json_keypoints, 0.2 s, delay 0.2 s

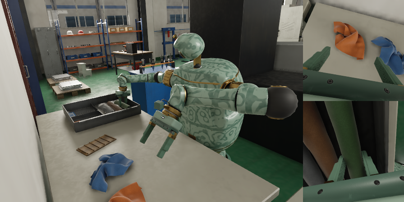R 276 -689 32, 12 0 -99, -99 -3 -12, 37. L 552 225 196, 67 0 -75, 0 -100 0, 105. Base. Camera 849 753 570, -48 -82 -32, -85 52 -7
{"right": {"points": [262.6, -689.1, 150.8, 304.9, -687.8, 34.9, 248.0, -689.6, 28.3]}, "left": {"points": [471.7, 224.3, 285.1, 551.9, 162.4, 195.6, 551.5, 286.9, 195.6]}, "base": [0.0, 0.0, 0.000]}

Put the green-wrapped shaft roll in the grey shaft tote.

{"right": {"points": [273.4, -687.6, 150.1, 299.3, -687.3, 30.6, 251.8, -688.8, 29.7]}, "left": {"points": [471.8, 224.7, 285.1, 551.9, 162.6, 195.6, 551.5, 287.2, 195.5]}, "base": [0.0, -0.1, 0.000]}
